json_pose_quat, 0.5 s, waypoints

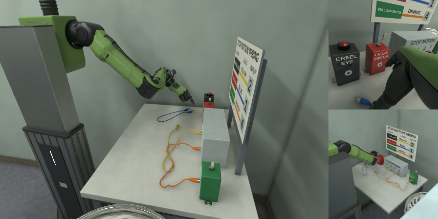R 340 -566 959, 23 -39 -89, -66 -74 15, 70, tips 15 -12 123, 15 104 124, 7 44 74, -10 40 66. Base. Camera -659 -729 1406, 85 27 -45, 29 -96 -2
{"arm": {"position": [0.340, -0.566, 0.959], "rotation": [0.148, 0.915, -0.330, 0.176], "gripper": 0.070, "thumb": [0.015, -0.012, 0.123], "index": [0.015, 0.104, 0.124], "middle": [0.007, 0.044, 0.074], "ring": [-0.010, 0.040, 0.066]}, "base": [0.000, 0.000, 0.000]}

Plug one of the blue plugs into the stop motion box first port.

{"arm": {"position": [0.349, -0.570, 0.943], "rotation": [0.130, 0.913, -0.339, 0.188], "gripper": 0.047, "thumb": [0.015, 0.006, 0.124], "index": [0.015, 0.091, 0.125], "ring": [-0.010, 0.041, 0.066]}}
